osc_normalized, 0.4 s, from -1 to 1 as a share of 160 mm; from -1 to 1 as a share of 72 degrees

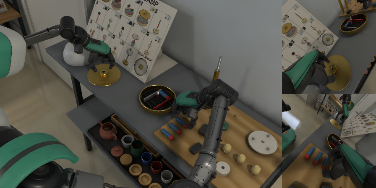R 563 -248 21, 0 0 -100, 13 99 0, 32, tips 15 14 124, 15 78 126, 6 44 74, -10 40 66, -22 40 60. L 577 143 25, 0 0 -100, -85 53 0, 29, tips 15 -17 124, 15 -77 125, 6 -44 75, -10 -40 66, -21 -39 59. Base. Camera -13 -540 770, 55 45 -71, 64 -77 1

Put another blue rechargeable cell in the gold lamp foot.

[-0.001, -0.003, -0.017, 0.001, 0.004, 0.002, 0.43, -0.001, 0.024, 0.000, -0.001, -0.025, 0.001, 0.000, 0.000, 0.000, 0.000, 0.000, -0.006, 0.000, 0.000, 0.000, 0.000, 0.000, 0.000, 0.000, 0.000, 0.000, 0.40, 0.000, 0.000, 0.000, 0.000, 0.000, 0.000, 0.000, 0.000, 0.000, 0.000, 0.000, 0.000, 0.000, 0.000, 0.000, 0.000, 0.000, 0.000]
